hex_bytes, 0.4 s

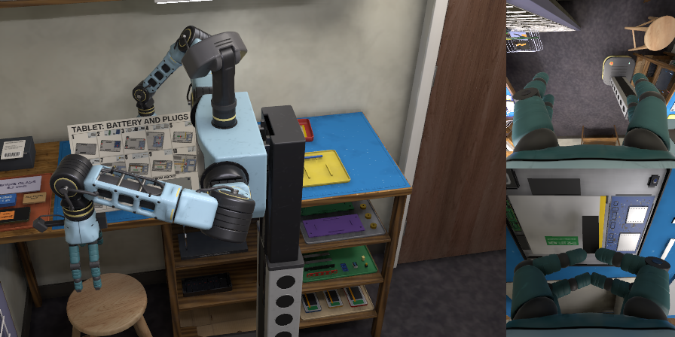R -376 1320 1969, 1 100 -5, 98 0 18, 9, tips 19 -12 109, 19 13 110, -19 6 107, -19 -6 107. L -336 937 959, 0 100 0, -16 0 99, 112, tips 19 66 131, 19 -66 131, -19 -66 131, -19 66 131. Base. Camera 2227, 0 59 81, 100 -1 0

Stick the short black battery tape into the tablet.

7E968B80A800800800FFF800800800800800800800800800800800800800800800800800800000800800800800800800800800800800800800800800800
